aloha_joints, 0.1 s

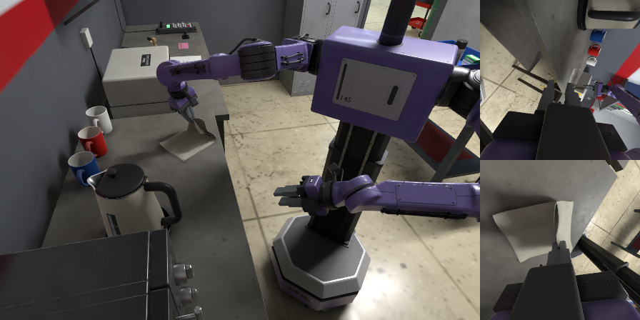R joints 105 -4 -71 104 85 -84 30, 296 -567 1009, -28 2 -96, -96 8 28, 3. L joints 75 35 85 103 100 29 -135, 468 -93 1015, 7 -86 -50, 4 -50 86, 24. Torso joints 836. Camera 977 100 1613, -63 -41 -66, -55 84 0
[1.312, 0.604, 1.492, 1.802, 1.737, 0.501, -2.349, 0.26, 1.838, -0.067, -1.245, 1.808, 1.489, -1.459, 0.517, 0.03, 0.836]

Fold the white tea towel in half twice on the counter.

[1.312, 0.603, 1.492, 1.801, 1.737, 0.501, -2.349, 0.26, 1.725, -0.027, -1.204, 1.551, 1.379, -1.604, 0.812, 0.00, 0.836]
